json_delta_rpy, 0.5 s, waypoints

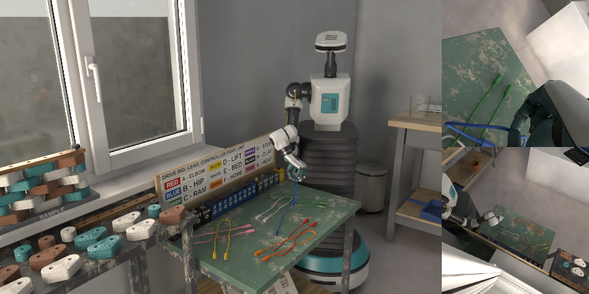R 474 -160 104, 15 -10 -98, 21 98 -7, 0, tips 18 39 108, 19 49 109, 7 46 61, -10 43 55, -22 42 50. Base. Camera 2053 -137 783, -93 -22 -30, -22 98 -4

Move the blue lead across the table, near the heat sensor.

{"arm": {"position": {"x": -92.0, "y": -7.7, "z": -74.8}, "rotation": {"roll": 1.7, "pitch": -5.2, "yaw": 2.0}, "thumb": {"thumb_x": 2.0, "thumb_y": 14.0, "thumb_z": -9.0}, "index": {"index_x": 3.0, "index_y": -12.0, "index_z": -10.0}, "middle": {"middle_x": -1.0, "middle_y": 0.0, "middle_z": 0.5}, "ring": {"ring_x": -0.2, "ring_y": 0.1, "ring_z": -0.2}, "little": {"little_x": 1.0, "little_y": 0.0, "little_z": 1.0}}, "base": {"forward": -0.1, "left": 0.1, "turn_left": 0.0}}
